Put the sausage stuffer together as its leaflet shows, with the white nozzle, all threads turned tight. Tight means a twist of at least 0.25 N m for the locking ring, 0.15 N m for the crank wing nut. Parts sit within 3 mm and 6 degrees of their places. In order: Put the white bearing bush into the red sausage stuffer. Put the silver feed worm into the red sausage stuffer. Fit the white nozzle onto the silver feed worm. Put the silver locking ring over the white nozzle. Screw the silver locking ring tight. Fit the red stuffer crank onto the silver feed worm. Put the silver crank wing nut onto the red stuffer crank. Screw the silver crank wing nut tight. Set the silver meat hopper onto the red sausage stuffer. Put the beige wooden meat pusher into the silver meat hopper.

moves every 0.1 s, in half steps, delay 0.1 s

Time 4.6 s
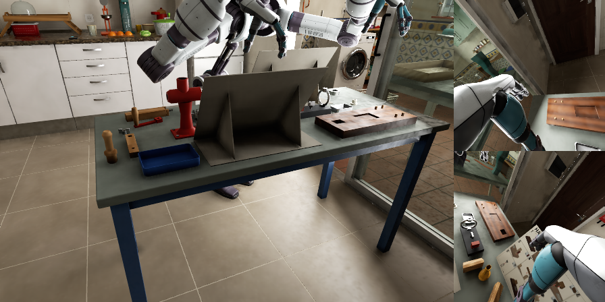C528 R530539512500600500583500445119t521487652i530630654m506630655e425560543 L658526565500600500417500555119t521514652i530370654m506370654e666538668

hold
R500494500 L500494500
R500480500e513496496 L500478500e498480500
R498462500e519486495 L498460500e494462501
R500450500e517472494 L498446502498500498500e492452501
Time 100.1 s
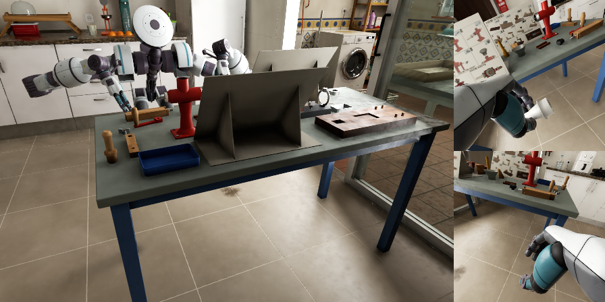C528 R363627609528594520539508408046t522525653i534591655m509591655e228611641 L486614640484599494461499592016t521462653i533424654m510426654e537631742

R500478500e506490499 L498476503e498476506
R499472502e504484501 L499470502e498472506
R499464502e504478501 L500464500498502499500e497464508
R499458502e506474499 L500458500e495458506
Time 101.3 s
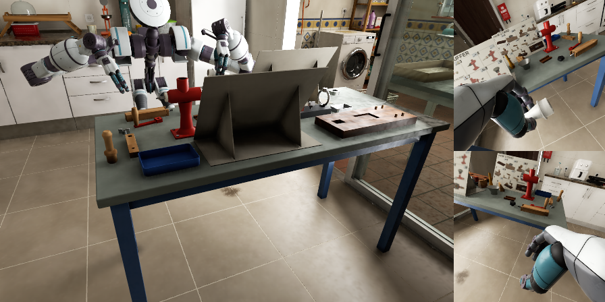C528 R363600609528594520539507408046t522525653i534591655m509591655e232595642 L485586640485599493462500592016t521462653i533424654m510426654e534605744

R500456500e504460505 L500456500e494454508
R500460500e504464505 L500460500500500500500t504468488m497516492e495456506
R500462500e502464507 L500462500e494458505
R500460500e504462505 L500458500e494456505
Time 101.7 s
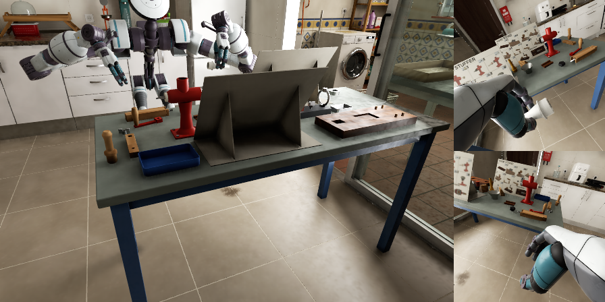C528 R363591609528594519540507408046t522525653i534591655m509591655e232586643 L485577640484599493461501592016t521462653i533424654m509426654e532596746

R500458500e504462505 L500458500e495456506
R500460500e504464505 L500460500m500515493e495458506
R500462500e502464504 L501462498e495460506
R501462498e502464504 L501462498e495460504
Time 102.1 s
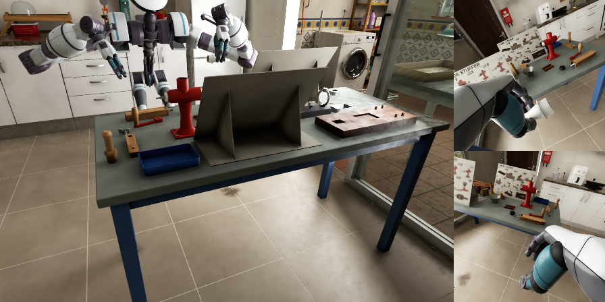C528 R363582609528594519539507408046t522525653i534591655m509591655e233578644 L485568640484599493461501592016t521462653i533424654m509426654e531586747

R501458498e503464502 L500458500e496460502
R500458500e503466502 L500458500e496460502
R500460500e503466502 L500460500e496462502
R500462500e502466504 L500462500e496462502
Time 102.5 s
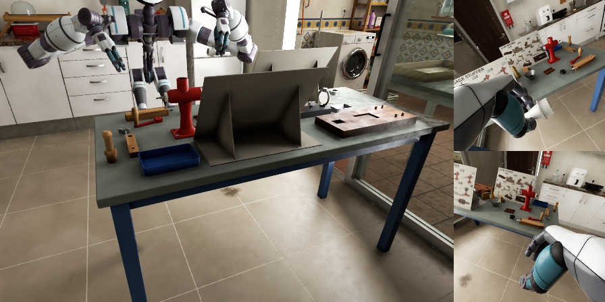C528 R363574609528594519540507408046t522525653i534591655m509591655e234571645 L486559640484599493461501592016t521462653i533424654m509426654e530578747

R500462500e502466504 L498464499e496462502
R500460500e503466502 L498462499e496460502
R500462500e503464502 L500460500e496460502
R500462500e503464502 L502458501e496460502
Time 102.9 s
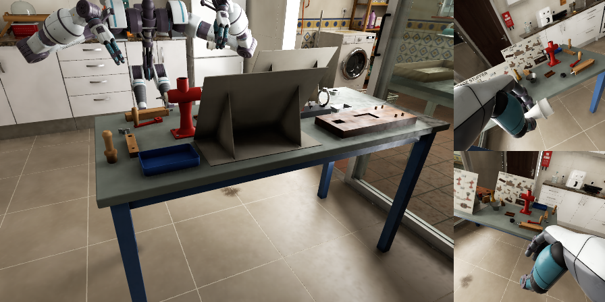C528 R363565609528594519540507408046t522525653i534591655m509591655e235563645 L485551640484599493461501592016t521462653i533424654m509426654e529569748

R500456500e504464501 L500456500e497460500
R501456498e504462501 L501458498e497458500
R501456498e503462500 L501458498e497458500
R500460500e502464501 L500460500e497460500
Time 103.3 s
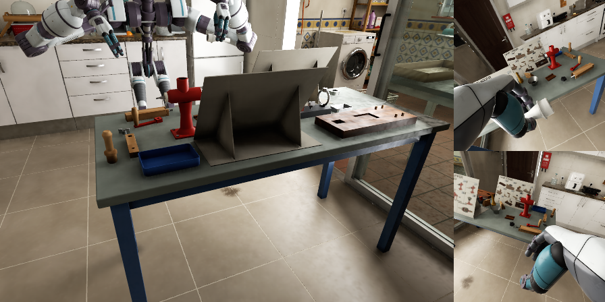C528 R363556609528594519539507408046t522525653i534591655m509591655e235555646 L485542640484599493461501592016t521462653i533424654m509426654e528560748

R500462500e502466501 L500460500e497462500
R500462500e503466502 L500462500e497464500
R500462500e503464502 L500460500e497462500
R500462500e503464502 L500460500e497462500
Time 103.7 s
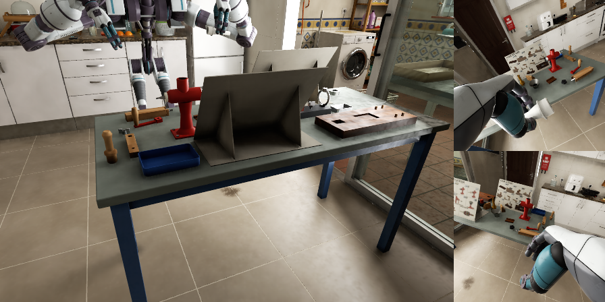C528 R363547609528594519539507408046t522525653i534591655m509591655e236548646 L485534640484599493461501592016t521462653i533424654m509426654e528552748

R500462500e503466502 L500462500e496462499
R500464500e502466504 L500466500e496464502
R500470500503500500500e499466507 L500472500e495466506
R500480500e499474507 L500480500e495474506
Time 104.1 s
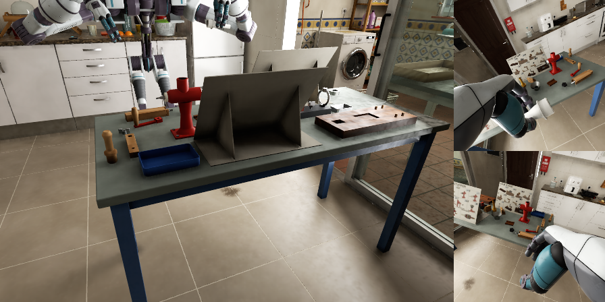C528 R363540609528594520539507408046t522525653i534591655m509591655e236540647 L486526640485599493461501592016t521462653i533424654m509426654e527544748

R500488500e502486504 L500488500502500501500e498484503
hold
L500500500
R500498500
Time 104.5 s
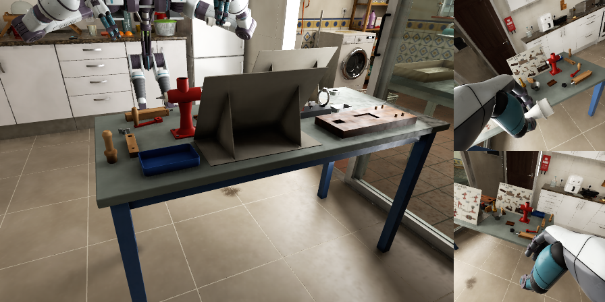C528 R363538609528594521539508408046t522525653i534591655m509591655e236537648 L486524640484598494461500592016t521462653i533424654m509426654e526540749

hold
L500496500
hold
E488488
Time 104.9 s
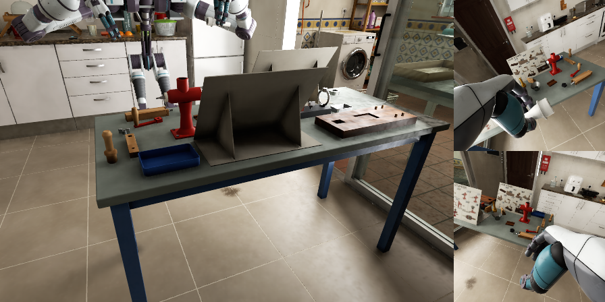C528 R363538609529594521539508408046t522525653i534591655m509591655e236537648 L486524640484598493461500592016t521462653i533424654m509426654e526540749

E463464
E437437
E424424
E435435
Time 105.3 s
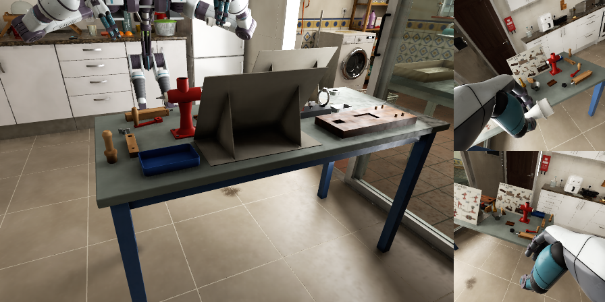C528 R363538609529594521539508408046t522525653i534591655m509591655e236537648 L486524640484598494461500592016t521462653i533424654m509426654e526540749

hold
hold
hold
hold
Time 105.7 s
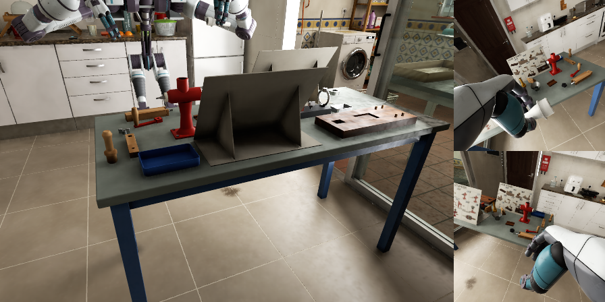C528 R363538609529594521539508408046t522525653i534591655m509591655e236537648 L486524640484598493461500592016t521462653i533424654m509426654e526540749

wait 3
B503500500
B511498500
B524496500
B538494500
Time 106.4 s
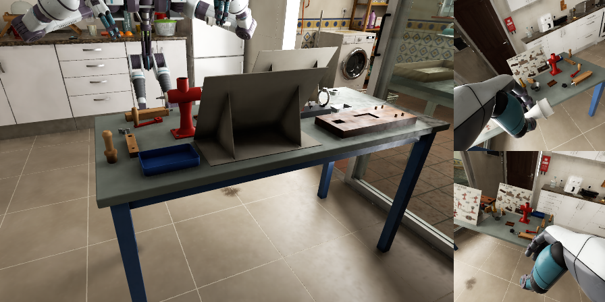C528 R363537608529594520539508408046t522525653i534591655m509591655e237537646 L486523639484598493461500592016t521462653i533424654m509426654e527540747

B549492499
B557490499
B561490499
B561490499
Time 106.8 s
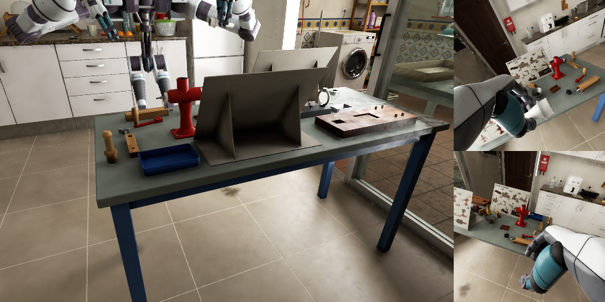C528 R368538588529594520539508408046t522525653i534591655m509591655e241537627 L490524619484598493461500592016t521462653i533424654m509426654e531540728

B558490499
B553491500
B544493500
B532495500
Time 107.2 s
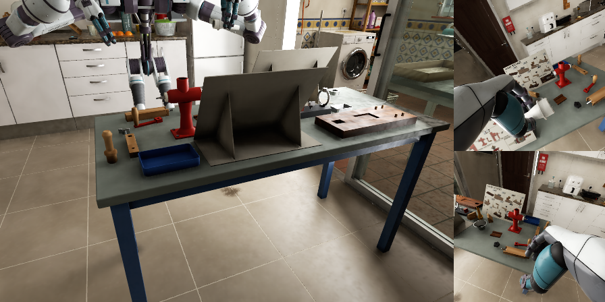C528 R373538562529594521539508408046t522525653i534591655m509591655e247537602 L496524593484598494462500592016t521462653i533424654m509426654e537540702

B519497500
hold
hold
hold
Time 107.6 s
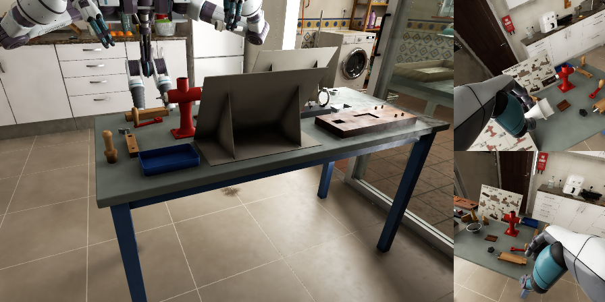C528 R376538552528594521539509408046t522525653i534591655m509591655e249537592 L499524583484598494462499592016t521462653i533424654m509426654e540540693

hold
hold
hold
hold
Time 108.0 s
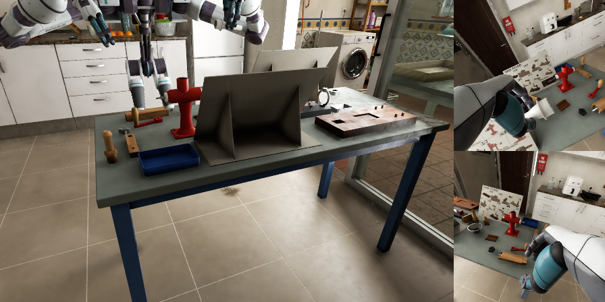C528 R375538554529594520539508408046t522525653i534591655m509591655e249537593 L498524584484598493462500592016t521462653i533424654m509426654e540540693

hold
hold
hold
L498528460496498499500
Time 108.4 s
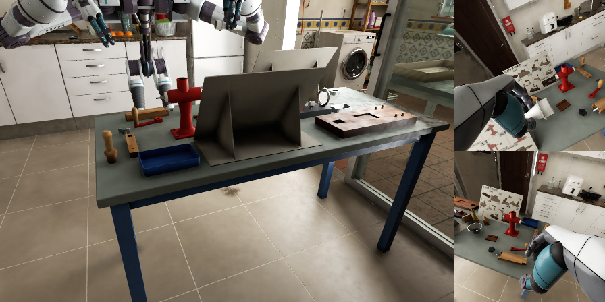C528 R376538554529594520539508408046t522525653i534591655m509591655e249537593 L498524584484598493462500592016t521462653i533424654m509426654e540540693

L496556421492498499500
L496570406492498499500
L502566408490498499500t503469489
L504568409488496498500
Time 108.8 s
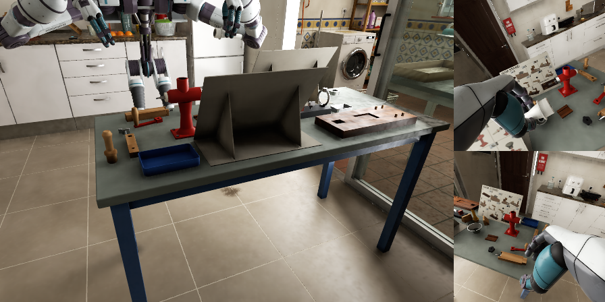C528 R376538553528594520539508408046t522525653i534591655m509591655e249537593 L498533571484598490461503592016t521462653i533424654m509426654e536546687

L506570409488496498500
L503568411488496498500
L502566415488496498500
L500564416489498496500
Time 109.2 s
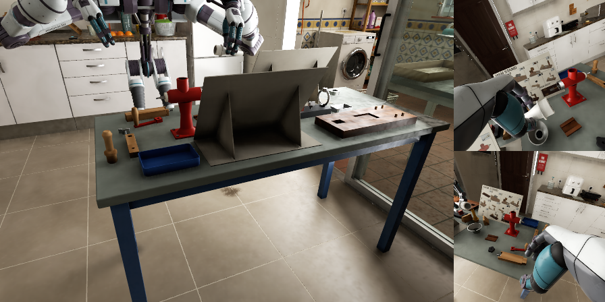C528 R376538553528594520539508408046t522525653i534591655m509591655e249537593 L499547551485597483459510591016t521462653i533424654m509426654e529555679

L500560416489498496500
L499558418488496498500e469526467
L502558423488496498500
L503560425488496498500
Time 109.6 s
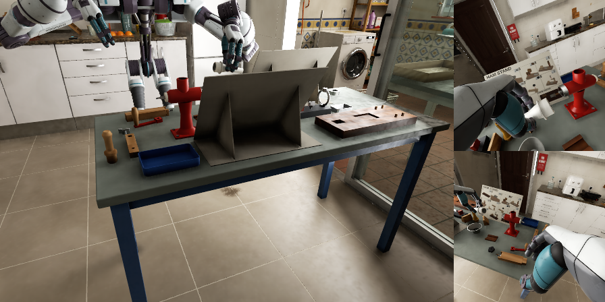C528 R376538553528594520539508408046t522525653i534591655m509591655e249537593 L499561533486596476457516589016t521462653i533424654m509426654e522562671

L503560425490498499500
L500556427490498497500
L495546431490498497500
L479526449
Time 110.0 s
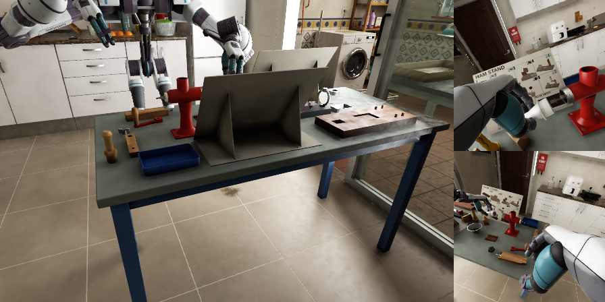C528 R376538553528594520539508408046t522525653i534591655m509591655e249536593 L500573517487595470456522587016t521462653i533424654m509426654e515567664

L468506469496498499500
L475498486
hold
hold
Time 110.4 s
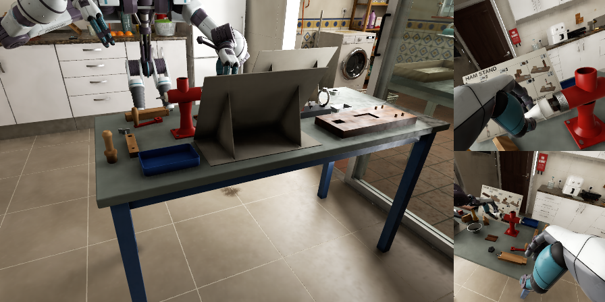C528 R375538553529594520539508408046t522525653i534591655m509591655e249537593 L495576509488594467456524586016t521462653i533424654m509426654e509569658

L500500500
hold
L492498493500498500500
L487496489
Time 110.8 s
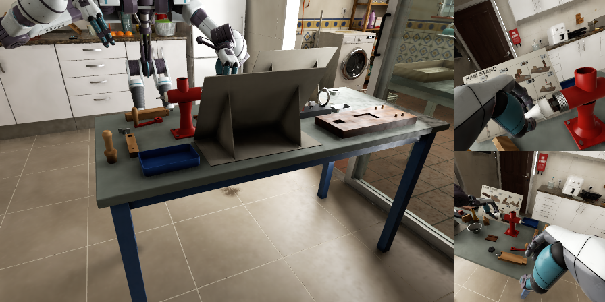C528 R376538553529594520539508408046t522525653i534591655m509591655e249537593 L495576509488594467455525586016t521462653i533424654m509426654e509569658

L487496489500498500500
L490498493
L490500497
L492502498
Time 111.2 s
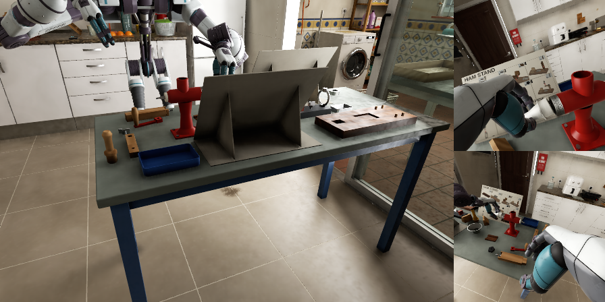C528 R375538553529594520539508408046t522525653i534591655m509591655e249537593 L492576507489594467454525585016t521462653i533424654m509426654e507569655

L494504498
L496506499
L496508499e503500503
L496508501
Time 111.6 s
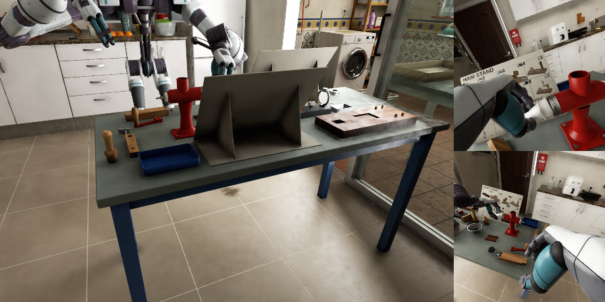C528 R376538553529594520539508408046t522525653i534591655m509591655e249537593 L491576507489594467454525585016t521462653i533424654m509426654e507570655

L499504497501500496500
L499502496504500493500
L495498496506500487500
L494494500507500483500
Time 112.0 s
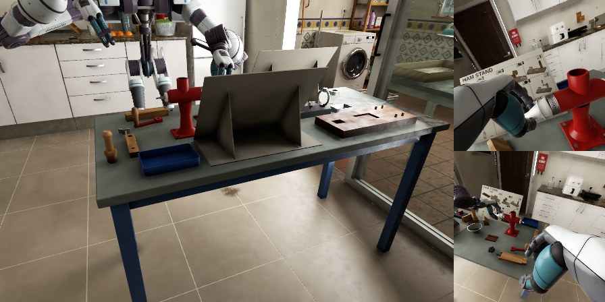C528 R376538553529594520539508408046t522525653i534591655m509591655e249537593 L490577506491594468455525586016t521462653i533424654m509426654e507569654

L492490498507500483500
L493488496507500483500
L492488498507500485500
L492490499504500489500
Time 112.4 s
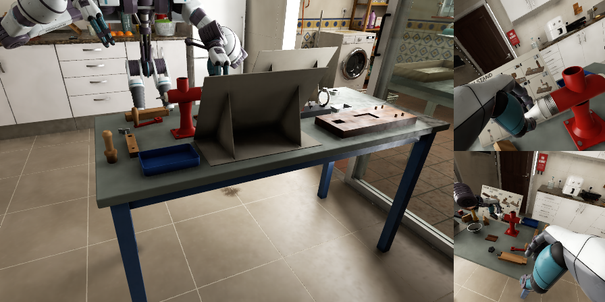C528 R376538553529594520539508408046t522525653i534591655m509591655e249537593 L489575506502596473457525587016t521461653i533424654m509426654e506566650

hold
L500498500501500498500
hold
L500498500
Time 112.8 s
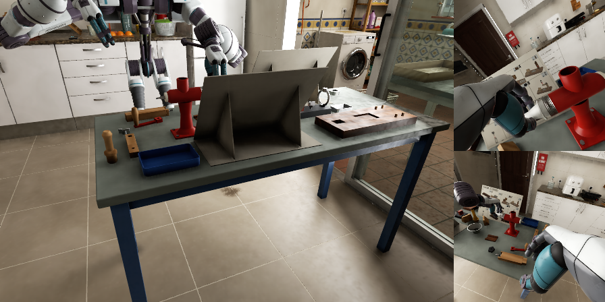C528 R376538553529594520539508408046t522525653i534591655m509591655e249537593 L489574506507596474459526587016t521462653i533424654m509426654e506565649

hold
L494498498
L491496495
L489496494
L489496496
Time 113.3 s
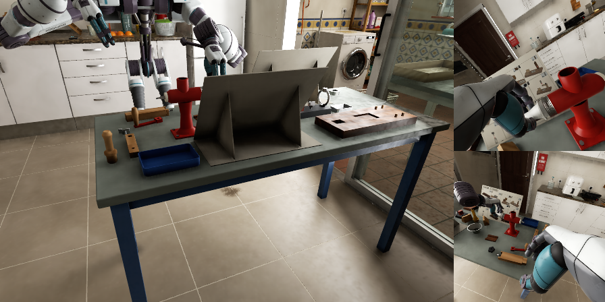C528 R376538553529594520539508408046t522525653i534591655m509591655e249537593 L488574505507596475459526587016t521462653i533424654m509426654e505565648

L489498496
L489498496
L492498498
L496498499500502500500
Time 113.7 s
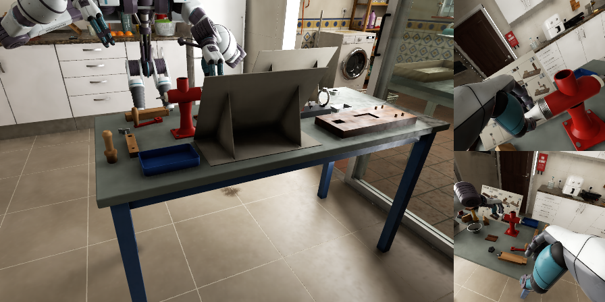C528 R376538553529594520539508408046t522525653i534591655m509591655e249537593 L486574505507596475459526587016t521462653i533424654m509426654e504565646

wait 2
Lt503476492i499513495m498511495
Lt501492498i500504499m499504499
Lt500501500i500499500m501500500
Lm501499500
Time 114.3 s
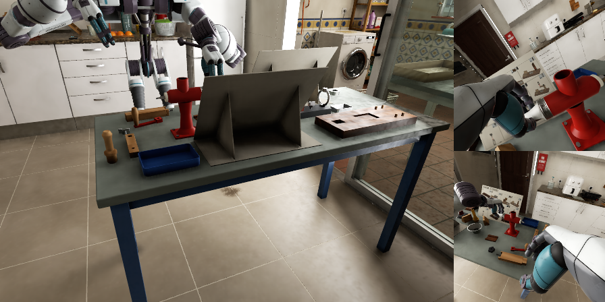C528 R376538553529594520539508408046t522525653i534591655m509591655e249537593 L486574504507596475459526588017t520462653i534424654m508426654e504565646

Li500499500
Lt501500500i500499500m500499500
Lt501502500i500497500m500497500
Lt501506500i500493500m500491500
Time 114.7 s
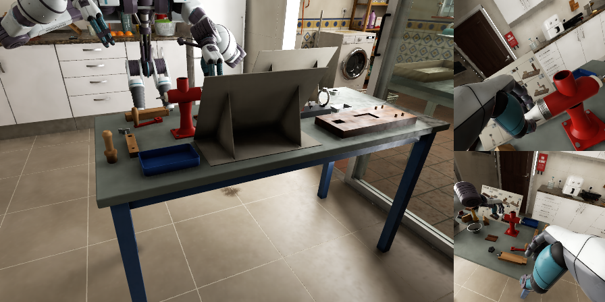C528 R376538553529594520539508408046t522525653i534591655m509591655e249537593 L485573504507596475459526588021t520465653i533422655m510424655e504565646

Lt501510500i500490500m500488500
L500500500t501510500i500489500m500488500
Lt501510500i500489500m500489500
Lt500507500i500492500m499491500
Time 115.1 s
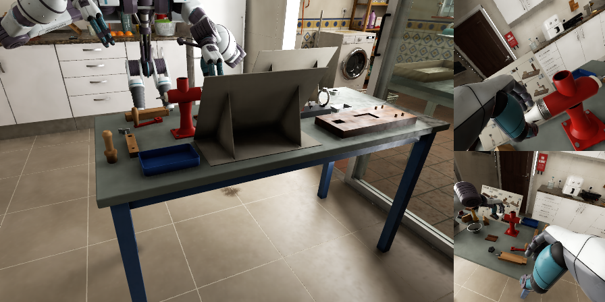C528 R376538553529594520539508408046t522525653i534591655m509591655e249537593 L485573504507596475459526588043t521475653i533410655m510411655e504565646

hold
Lt500502500
Lm500499500
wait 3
L499496502
